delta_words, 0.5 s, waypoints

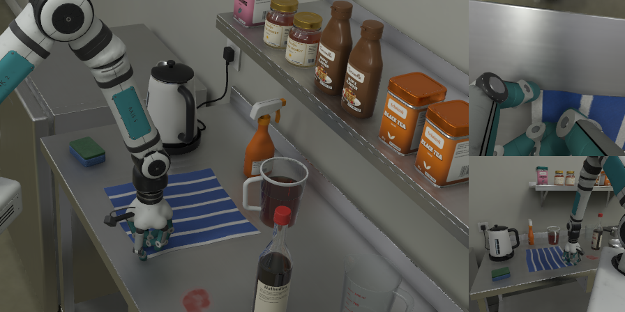R -103 1184 1406, 0 100 0, 34 0 94, 33, tips 0 -24 147, -21 7 88, 14 20 146, -14 20 146, 14 5 112. Camera 2060, 5 54 84, 100 -8 0

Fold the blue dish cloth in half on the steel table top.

R down 4 open 1t500500500i501499506m500500500r500500500l506502487
